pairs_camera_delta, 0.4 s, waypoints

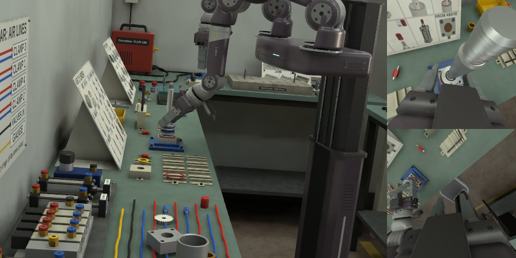R 41 -234 2234, -9 97 22, 44 -16 88, 40. L -88 -28 2090, -69 58 43, 41 -17 90, 61. Base. Camera 543, 9 -97 -22

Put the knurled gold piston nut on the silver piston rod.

R: position x=+0 y=+0 z=+0 | L: position x=+46 y=-11 z=-47 rotation rx=+0.2 ry=-3.1 rz=-0.8 | base forward=+0 left=+0 turn_left=+0.0
